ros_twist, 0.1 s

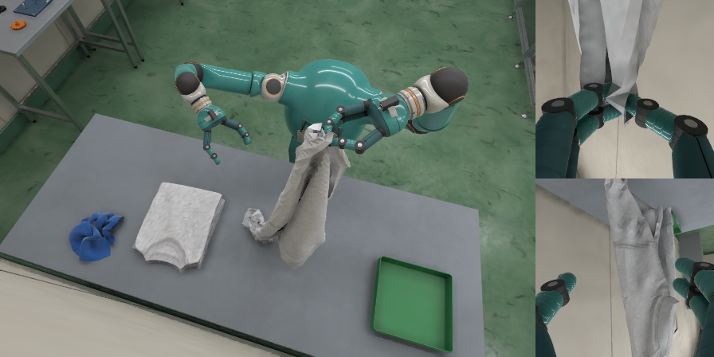R 488 -254 429, 46 70 -55, -84 54 -1, 98, tips 0 -58 146, 12 57 147, -12 57 147. L 587 24 730, 55 -78 -29, 82 57 0, 0, tips 0 6 142, 12 -10 145, -12 -9 145. Base. Camera 961 -3 1218, -45 -13 -88, -28 96 1

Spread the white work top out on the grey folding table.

right_twist: {linear: {x: 0.007, y: -0.017, z: -0.122}, angular: {x: 0.00, y: 0.00, z: 0.00}}
right_gripper: {position: 0.104}
right_thumb: {thumb_x: 0.000, thumb_y: -0.041, thumb_z: 0.002}
right_index: {index_x: 0.000, index_y: 0.039, index_z: 0.002}
right_middle: {middle_x: 0.000, middle_y: 0.039, middle_z: 0.002}
left_twist: {linear: {x: 0.003, y: 0.017, z: 0.027}, angular: {x: 0.00, y: 0.00, z: 0.00}}
left_gripper: {position: 0.000}
left_thumb: {thumb_x: 0.000, thumb_y: 0.000, thumb_z: 0.000}
left_index: {index_x: 0.000, index_y: 0.000, index_z: 0.000}
left_middle: {middle_x: 0.000, middle_y: 0.000, middle_z: 0.000}
cmd_vel: {linear: {x: 0.000, y: 0.000}, angular: {z: 0.00}}
